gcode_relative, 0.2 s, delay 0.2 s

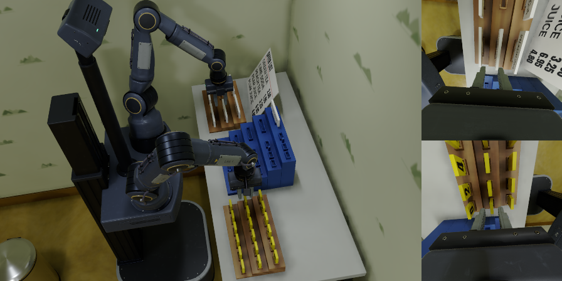R 401 -218 103, 0 0 -100, -100 0 0, 29. L 383 234 142, 0 -1 -100, 100 0 0, 28. Base. Camera 267 -1039 1370, 3 66 -75, 99 -13 -8

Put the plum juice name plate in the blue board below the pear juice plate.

T2 G91 G1 X-8.2 Y6.6 Z-21.6
